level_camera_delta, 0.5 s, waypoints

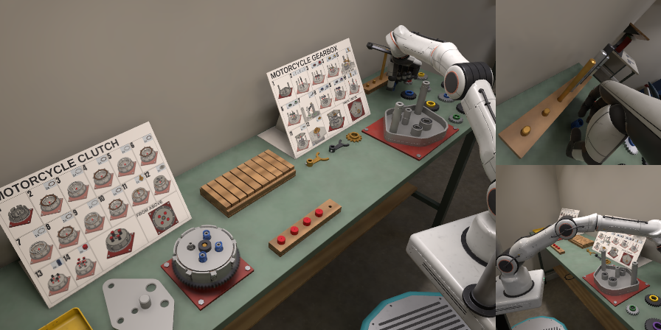R 605 872 1601, 0 100 0, 59 0 81, 15, tips 25 41 154, 24 93 157, 9 61 105, -14 57 94, -30 55 85. Base. Camera 1727, -1 63 78, 100 1 0

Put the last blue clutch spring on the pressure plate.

R500500500500500500490t500505501i501490500m500500500r500500499l500500500 B500499500
